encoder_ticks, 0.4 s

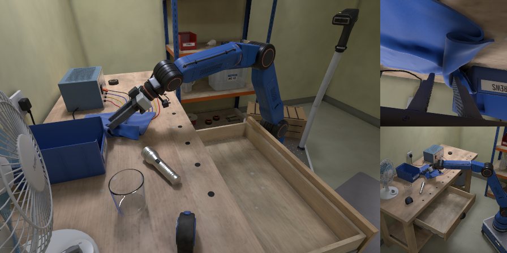R joints 39 25 71 -28 34 35, 994 -743 938, 44 -69 -57, 84 54 0, 40. Camera 1539 -273 1324, -81 -25 -53, -28 96 -1
2488,2331,2853,1725,2433,2447,40

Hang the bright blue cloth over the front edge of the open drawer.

2485,2323,2855,1726,2440,2446,43
